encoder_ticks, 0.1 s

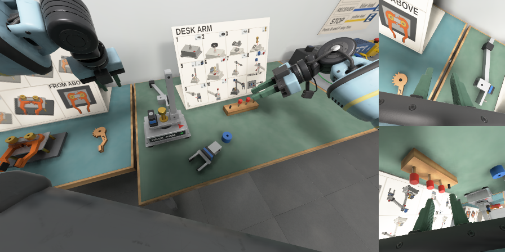R joints 109 33 -61 65 -71 81 -61, 655 -157 95, 2 71 -71, -100 2 -1, 30. L joints 147 58 -102 116 76 -96 97, 533 345 148, 36 31 -88, 68 -74 1, 34. Torso joints 306. Base. Head 11 52. Camera 219 15 397, 61 12 -79, 19 -98 0
3293,2425,1356,2788,1238,2970,1354,30,3723,2711,888,3367,2917,960,3156,34,306,0,0,2048,2174,2638

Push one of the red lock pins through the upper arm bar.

3292,2425,1356,2788,1239,2970,1354,30,3680,2644,872,3233,2913,1006,3127,34,306,0,0,2048,2173,2638
